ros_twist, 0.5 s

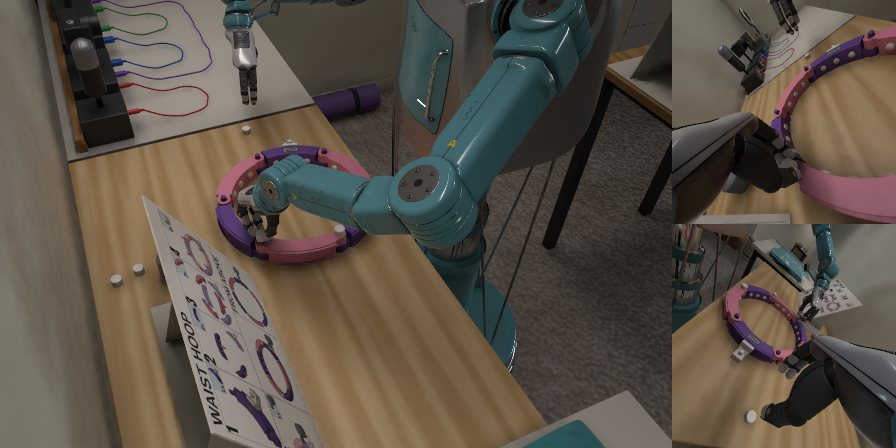R 411 -300 126, 0 -1 -100, 17 98 -1, 53, tips 15 13 125, 21 80 125, 4 81 126. L 464 91 64, -1 1 -100, -50 87 1, 14, tips 15 -31 124, 21 -59 125, 4 -61 125. Base. Camera 555 922 897, -20 -68 -70, -96 27 0

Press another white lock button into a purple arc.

right_twist: {linear: {x: 0.000, y: 0.000, z: 0.000}, angular: {x: 0.00, y: 0.00, z: 0.00}}
right_gripper: {position: 0.052}
right_thumb: {thumb_x: 0.000, thumb_y: 0.000, thumb_z: 0.000}
right_index: {index_x: 0.000, index_y: 0.000, index_z: 0.000}
right_middle: {middle_x: 0.000, middle_y: 0.000, middle_z: 0.000}
left_twist: {linear: {x: -0.001, y: 0.001, z: -0.013}, angular: {x: 0.00, y: 0.00, z: 0.00}}
left_gripper: {position: 0.000}
left_thumb: {thumb_x: 0.000, thumb_y: -0.006, thumb_z: -0.002}
left_index: {index_x: 0.000, index_y: 0.000, index_z: 0.000}
left_middle: {middle_x: 0.000, middle_y: 0.000, middle_z: 0.000}
cmd_vel: {linear: {x: 0.000, y: 0.000}, angular: {z: 0.000}}
